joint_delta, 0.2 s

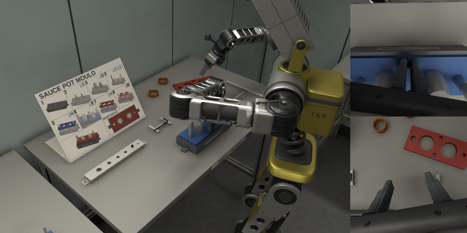R joints 63 74 -59 131 -118 87 66, 419 -302 185, 46 -10 -88, -22 -98 0, 60. L joints 89 8 -106 108 -97 75 -114, 309 -34 65, 0 0 -100, 58 82 0, 9. Torso joints 470. Base. Camera 76 1055 944, 27 -75 -60, -94 -35 1

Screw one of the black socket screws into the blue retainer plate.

L510498493499509492208492 B500500500
